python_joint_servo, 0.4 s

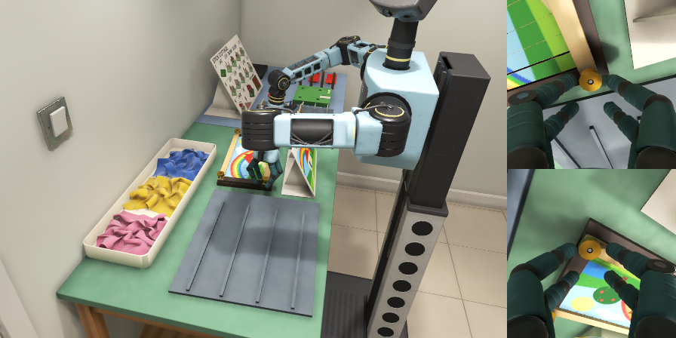R joints 68 73 -88 112 -104 70 96, 426 -311 52, 6 5 -100, -57 82 0, 30, tips 19 -24 131, 19 23 131, -19 23 131, -19 -23 131. L joints 88 14 -111 101 -97 74 -106, 385 9 50, 2 8 -100, -97 25 0, 31, tips 18 23 131, 19 -24 131, -19 -23 131, -19 23 131. Torso joints 709. Base. Camera 181 1044 798, 19 -81 -56, -97 -24 2
right.servo_j([1.191, 1.274, -1.541, 1.953, -1.811, 1.224, 1.678])
right.gripper.move(0.030)
right.move_thumb(0.019, -0.024, 0.131)
right.move_index(0.019, 0.023, 0.131)
right.move_middle(-0.019, 0.023, 0.131)
right.move_ring(-0.019, -0.023, 0.131)
left.servo_j([1.544, 0.241, -1.935, 1.759, -1.694, 1.289, -1.842])
left.gripper.move(0.031)
left.move_thumb(0.018, 0.023, 0.131)
left.move_index(0.019, -0.024, 0.131)
left.move_middle(-0.019, -0.023, 0.131)
left.move_ring(-0.019, 0.023, 0.131)
torso.move(0.709)
base.move(0.000, 0.000, 0.000)

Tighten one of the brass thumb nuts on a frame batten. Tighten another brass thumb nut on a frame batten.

right.servo_j([1.263, 1.276, -1.618, 1.956, -1.723, 1.239, 0.673])
left.servo_j([1.496, 0.266, -1.881, 1.769, -1.657, 1.323, -0.880])
torso.move(0.708)
